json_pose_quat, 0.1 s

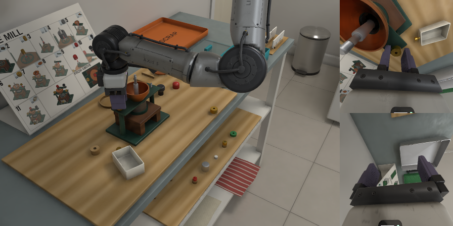R 583 -214 1226, 0 0 -100, 0 100 0, 94. L 259 2 994, -1 1 -100, 83 56 0, 28. Base. Camera 829 525 1526, -68 -42 -60, -53 85 0
{"right": {"position": [0.583, -0.214, 1.226], "rotation": [0.000, 0.000, 1.000, 0.000], "gripper": 0.094}, "left": {"position": [0.259, 0.002, 0.994], "rotation": [0.006, -0.472, -0.882, -0.003], "gripper": 0.028}, "base": [0.000, 0.000, 0.000]}

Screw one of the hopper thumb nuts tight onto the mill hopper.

{"left": {"rotation": [0.006, -0.228, -0.974, -0.001]}}
